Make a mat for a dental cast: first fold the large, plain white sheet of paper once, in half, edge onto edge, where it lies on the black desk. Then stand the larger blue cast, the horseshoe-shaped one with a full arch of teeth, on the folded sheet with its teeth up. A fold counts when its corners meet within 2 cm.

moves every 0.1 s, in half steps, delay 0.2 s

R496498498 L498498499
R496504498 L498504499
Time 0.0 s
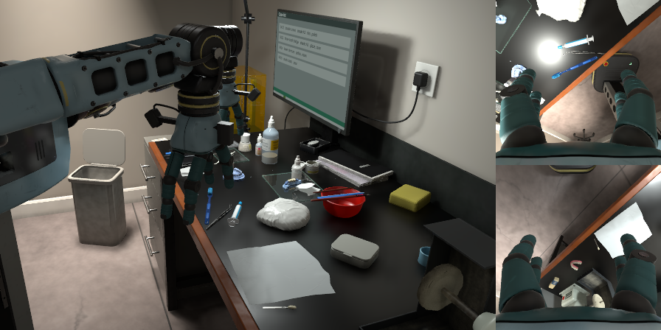C522 R480575405500600500541500591112t519434631i519566631m481566631r481434631e420532359 L484583499500600500459500409112t519566631i519434631m481434631r481566631e437557552

R496516498e501518503 L496516498e500518500
R498536499e501538503 L496534498e500536500
R498554499e502554501 L496552498e500552500
R498564499e503560499 L498562499e497556501
R498560499e503558499 L498560499e497554501
R496554498e502552501 L498554499e499550502
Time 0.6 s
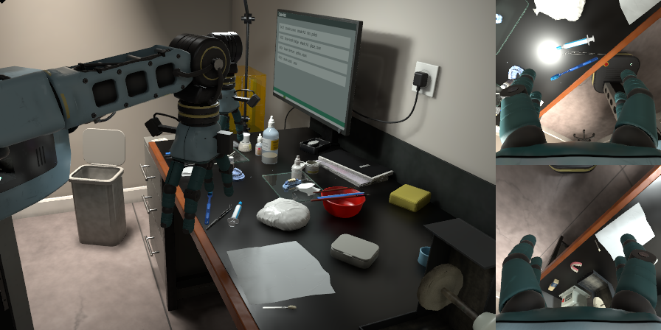C522 R480581405500600500541500591112t519434631i519566631m481566631r481434631e420539359 L484589498500600500459500409112t519566631i519434631m481434631r481566631e437563552

R496548500e501550503 L498548499e500550500
R496548500e501552503 L498548499e500550500
R498544499e500550504 L498542499e503550499
R498530499e499540506 L496530498e505542498
hold
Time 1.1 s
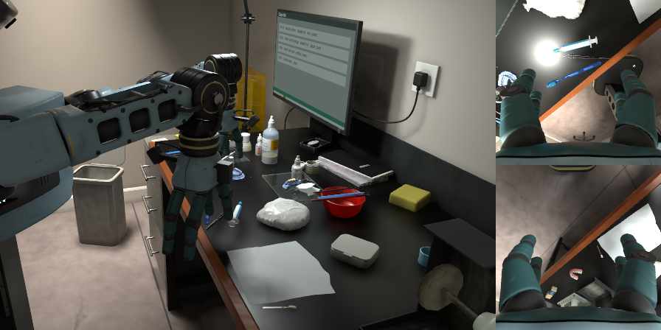C522 R480592405500600500541500591112t519434631i519566631m481566631r481434631e420550358 L484600498500600500459500409112t519566631i519434631m481434631r481566631e437573552

hold
hold
hold
R489500471500504500500 L512498479500492500500t500498500i500502500m500502500r500498500
R481498441500510500500 L527494455500484500500t500488500i500512500m500512500r500488500
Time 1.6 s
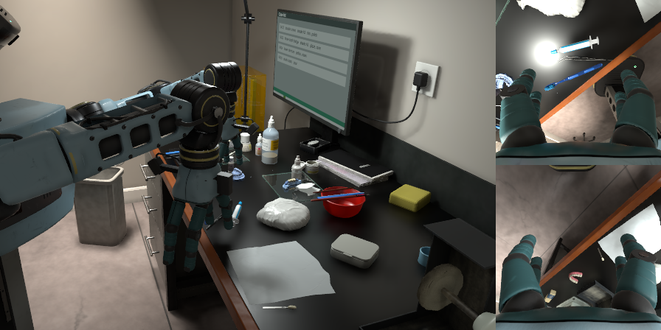C522 R480595405500600500541500591112t519434631i519566631m481566631r481434631e420552359 L484603498500600500459500409112t519566631i519434631m481434631r481566631e437577552

R472498406500516500500 L543490425500474500500t500488500i500512500m500512500r500488500
R467496384500520500500 L555488402501468498500e576430442
R465496383500520500500 L563486390501462498500t500492501i500514502m500514502r500487502e576408429
R467496397500516500500 L566484387501458498500t500498500i500503500m500503500r500497500e570398418
R477496430499512502500 L568484388501456498500t500489501i500516501m500516501r500484501e562396405
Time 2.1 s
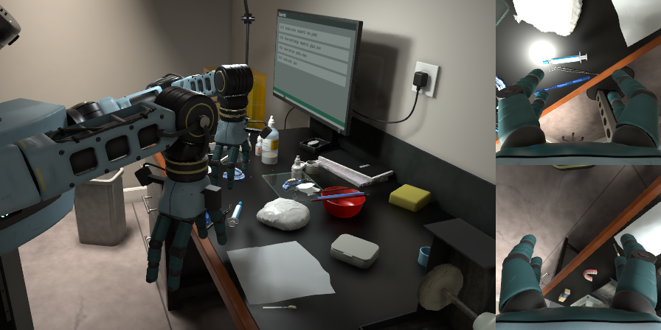C522 R476594390500600500548500588112t519434631i519566631m481566631r481434631e415553349 L491602487499600500472500404092t519554631i519446631m481446631r481554631e446571547

R486498463499506502500 L569484386499456497500t500501499i500497499m500497499r500503499e557404394
L572484385500458496500t500503499e554422384
L570484384500458496500
L570484384500458496500i500496499m500496499
L565484385497460497500
